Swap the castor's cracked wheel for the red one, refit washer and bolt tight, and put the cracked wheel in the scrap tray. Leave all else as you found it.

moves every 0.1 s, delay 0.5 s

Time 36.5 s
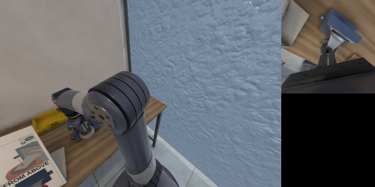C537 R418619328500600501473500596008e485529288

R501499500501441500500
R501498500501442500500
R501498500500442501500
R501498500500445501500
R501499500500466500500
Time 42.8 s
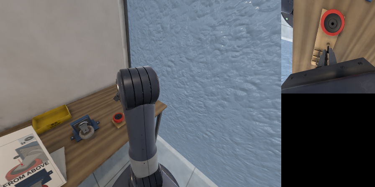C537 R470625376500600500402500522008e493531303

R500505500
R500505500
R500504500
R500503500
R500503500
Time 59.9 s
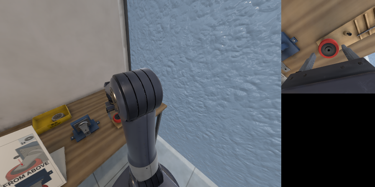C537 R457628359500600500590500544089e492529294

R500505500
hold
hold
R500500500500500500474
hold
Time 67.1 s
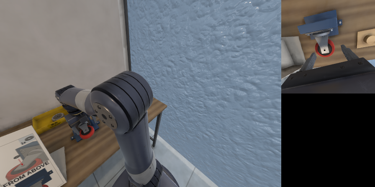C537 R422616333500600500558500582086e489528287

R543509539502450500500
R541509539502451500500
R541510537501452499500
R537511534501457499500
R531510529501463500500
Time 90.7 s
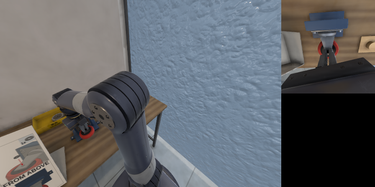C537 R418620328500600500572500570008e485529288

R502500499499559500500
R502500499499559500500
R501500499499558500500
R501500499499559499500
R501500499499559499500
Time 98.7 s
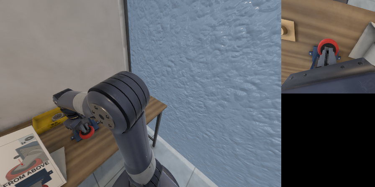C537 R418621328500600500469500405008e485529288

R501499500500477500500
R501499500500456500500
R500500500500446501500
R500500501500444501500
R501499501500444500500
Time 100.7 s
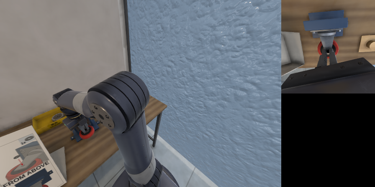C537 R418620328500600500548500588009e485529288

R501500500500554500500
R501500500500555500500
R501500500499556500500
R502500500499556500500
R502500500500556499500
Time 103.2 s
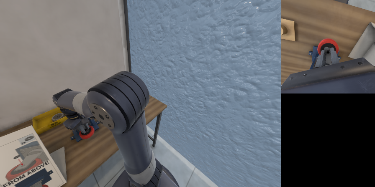C537 R418621328500600500470500405018e485529288

R519492514504468502500
R525497518505459502500
R529501521507453502500
R530504522508450501500
R530507522509449500500
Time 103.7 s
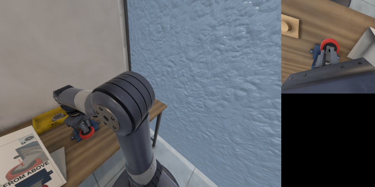C537 R421615330499600502487502401019e489528286

R530508522510449499500
R530508522511450498500
R530508522512450497500
R529508521512451496500
R528508520512453495500
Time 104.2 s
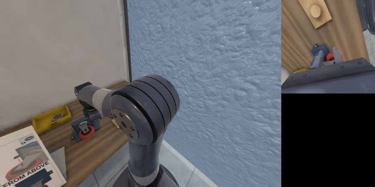C537 R436617341491599510568514428032e498527281

R527508520513455494500
R526507520514456494500
R526507519514456493500
R526507519514457493500
R526508519515458492500
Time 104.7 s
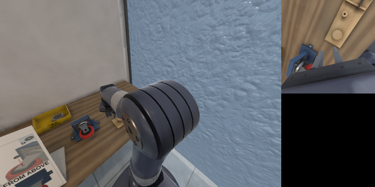C537 R452621353483597518598514515032e502527277

R526507519516459492500
R526507519516459491500
R525507519516461490500
R524507518516461490500
R525507518517461489500
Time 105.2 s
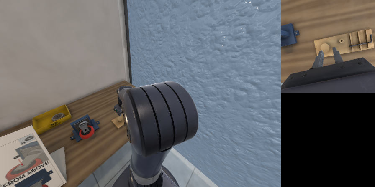C537 R467625363476594526555491583032e501527278

R525507518518462489500
R521508516516467490500
R517509512513474492500
R511508508508484494500
R506506504504492497500
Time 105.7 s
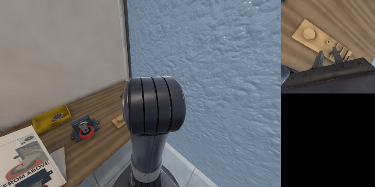C537 R481629373470589533480460590032e500527285

hold
R500501500501499499500
hold
R500500500500500500500
hold
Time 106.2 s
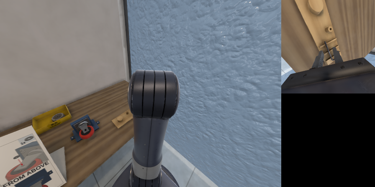C537 R489634379466587537442450564032e502528293

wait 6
R499500500
hold
hold
hold
hold
hold
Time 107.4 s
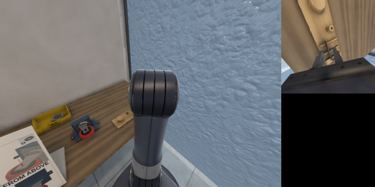C537 R489634379466587537441450563032e502528293

hold
R499502500500500500480
R497505501
R496508502
R496510503500499500500
R496510503
R496509504
R497506503
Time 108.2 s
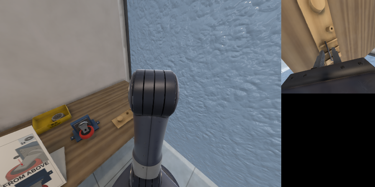C537 R488635379466587537441450563017e502528294

R498504502
hold
hold
R499502501500500500488
hold
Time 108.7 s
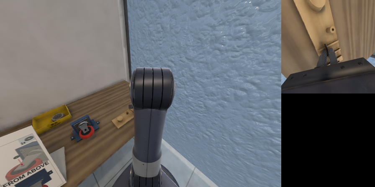C537 R486640381466587536440450563012e502530300

hold
hold
hold
hold
R500494499
R498486498499501500500
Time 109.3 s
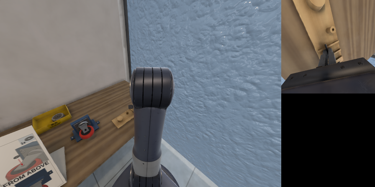C537 R485641381466587536440450563004e502530300

R493475496496502499500
R488468492491503498500
R480465485486506497500
R471465480481509496500
R463471474476510494500
R457478470474511493500
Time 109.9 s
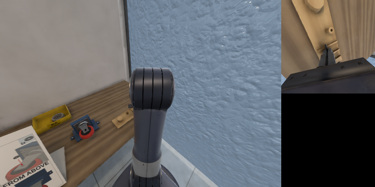C537 R485637381466587535441451564004e501529295

R451484467472512493500
R448488465471513494500
R447490465470513494500
R446490465470513493500
R445489465470513493500
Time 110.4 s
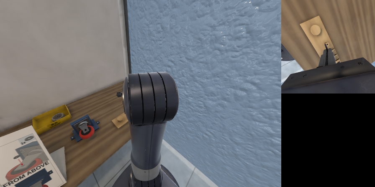C537 R470619371478597509449480584004e498528290

R446488466471513494500
R446487466471513494500
R445487466471513494500
R448488469472512495500
R454491473475511496500
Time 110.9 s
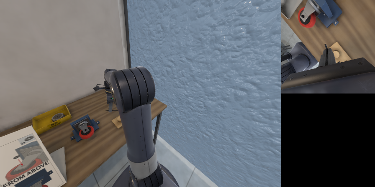C537 R441612353488592462474534590004e485532306

R464497479480509496500
R475502486486506498500
R487505493492504500500
R495506497
R499504499
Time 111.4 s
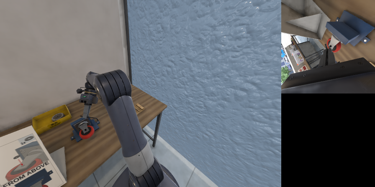C537 R412606335484564425500576565004e470541317

hold
R501500500
hold
hold
hold
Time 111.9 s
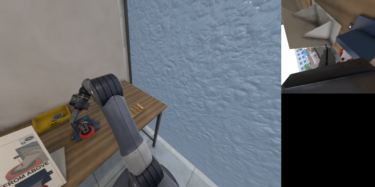C537 R403608330479550416507586550004e465545320

hold
R502499499
hold
R501499500
hold
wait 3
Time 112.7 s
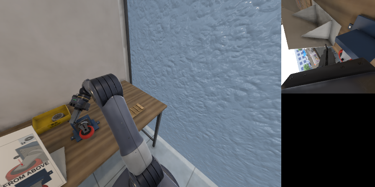C537 R403608330479550416507586550004e466545320

hold
R501500500
R501502500500501500500
R501504500500502500500
R500504500501503500500
R500504500
R501504500500502500500
R501504500
R501503499
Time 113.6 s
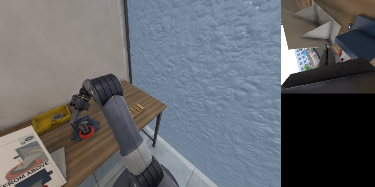C537 R403609330478550416508586550004e466545320

R501503499
R501503500
hold
hold
hold
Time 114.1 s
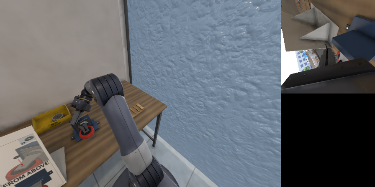C537 R403611330475550417509586550004e466545320

R501498499
R502495499
R502492499
R501491500
R500494500
hold
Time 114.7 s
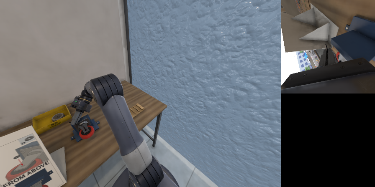C537 R402612330475550417510587549004e466545320

hold
hold
hold
hold
hold
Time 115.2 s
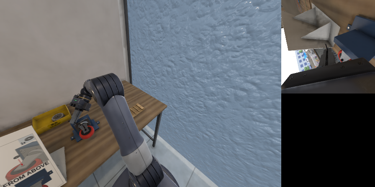C537 R402609330475551417509586550004e467544319

R501500500
R501501500
R501502500499500500500
R501503500499501501500
R501504500499501501500
R501503499
R501503499
R501503500
R501502500
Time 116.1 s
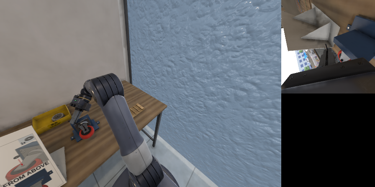C537 R402610330475550417509587549004e466544320

R501502499
R501503499
hold
R501499500500500500500
hold
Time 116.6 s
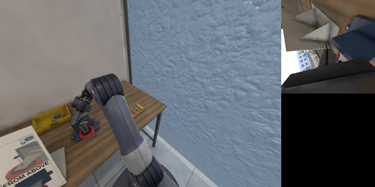C537 R402612330474549417509587548004e466545321

hold
hold
hold
hold
R502497499501499501500
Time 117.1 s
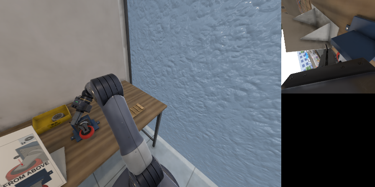C537 R402612330474548416510587548004e466545321

R502494499
R501492500
R501493500
R501496500
hold
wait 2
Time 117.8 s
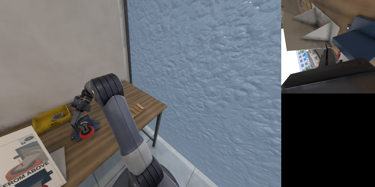C537 R403610330475549417509587549004e466544320

R501499499
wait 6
R500500500
R500501500500501500500
R501503500
R501503499500501501500
R500503499
R501503500
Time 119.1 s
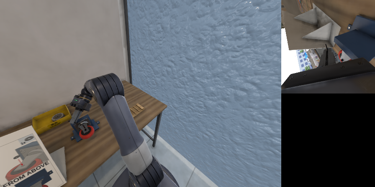C537 R403609330475549417509587549004e467544320

R501503500
R501503500
R501503499
R501502499
R501502500
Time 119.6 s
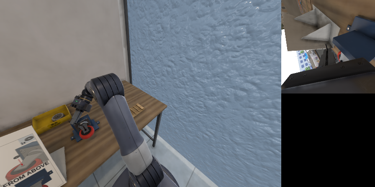C537 R402611330473549417509587548004e467544320

hold
hold
hold
R502500504500508500500
R503500508500516500500
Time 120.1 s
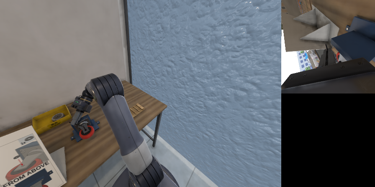C537 R402612330473549417509587548004e466545321

R505499509501519501500
R506499510501520500500
R507499510500520500500
R508499510500520500500
R509499509500519499500
R510499509500519499500
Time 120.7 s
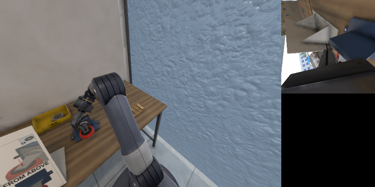C537 R403612332461548422516587546004e472541318

R511499508500519499500
R512498508500519499500
R513498507500519500500
R514498506499520500500
R514499505499519499500
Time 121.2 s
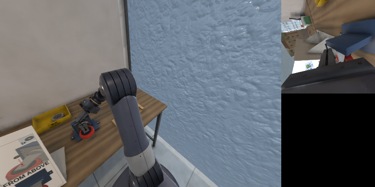C537 R405613337434548442532587537004e481535311

R515499504499519499500
R515499503499519499500
R516499502499519499500
R516499501497519499500
R516500500496518499500
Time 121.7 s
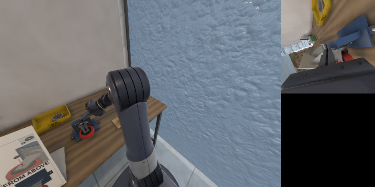C537 R409613341417548470542588524004e490530299

R516500499495518499500
R517501498494518499500
R517501497494518500500
R517502497494518500500
R516503496493518501500
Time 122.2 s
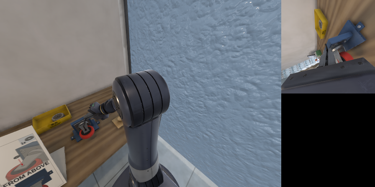C537 R415613343412548502548588506004e497527286

R515503495493518501500
R512503495495512500500
R508503496496504500500
hold
hold
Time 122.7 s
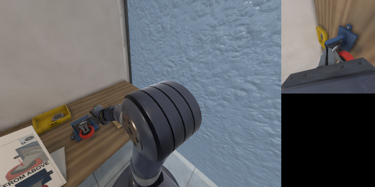C537 R420613343417548529546588486004e504527274

R501502498497493500500
R497502499497486500500
R493502500498483500500
R491501500499482500500
R494498499500489500500
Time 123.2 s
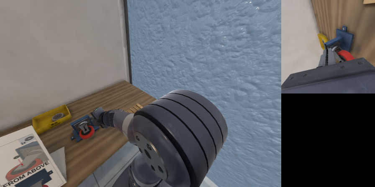C537 R423613343421548538542588477004e507528271

R498496498500496500500
R500494498
R500494498
hold
hold
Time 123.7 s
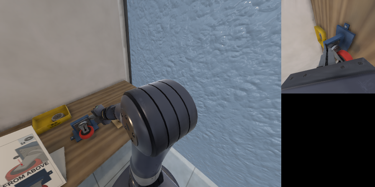C537 R419614344414549515547587487004e500527280

hold
hold
hold
R500500501
hold
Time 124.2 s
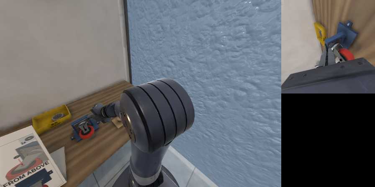C537 R419612343414549514547587488004e500527279

hold
R500500500
hold
R500499500
R501495500
R503490501502498499500
R507489503505495497500
R512491506509491496500
R518496509513486494500
R523501512517482491500
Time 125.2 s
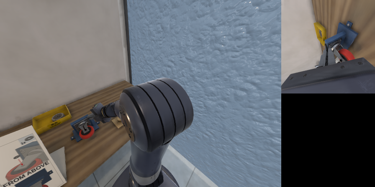C537 R419611343414549514547587488004e501527279

R526505514520480490500
R527507514521479490500
R528508515521478489500
R528508515521478489500
R528508515521478489500
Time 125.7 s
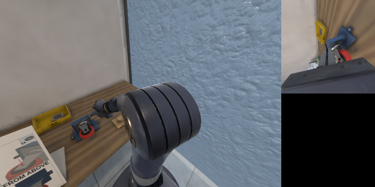C537 R426608346416554508555583511004e501527278

R528508515521479490500
R528508516521479490500
R528508516521478489500
R528507516521478489500
R529507517521478489500
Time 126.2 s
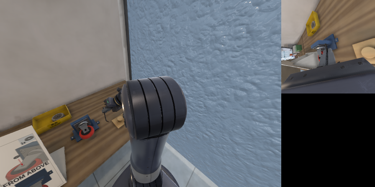C537 R441611354427569499553557563004e499527284

R528507517521479489500
R528507517522479489500
R528506517521479490500
R528506517521479490500
R528509518522478489500
